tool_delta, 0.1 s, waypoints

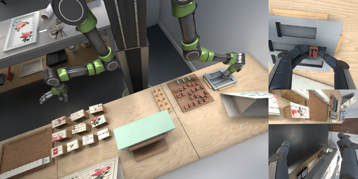R -624 716 306, -67 65 -36, -57 -76 -31, 126, tips 0 -75 146, 12 74 147, -12 74 147. L 684 910 559, -5 100 0, 94 4 33, 23, tips 0 21 145, 12 -20 146, -12 -19 146. Base. Camera 1799, -9 89 45, 100 10 0

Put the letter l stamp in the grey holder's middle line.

R500500500500500500500i500500500m500500500 L501497483500500500502t500500500i500499500m500498501
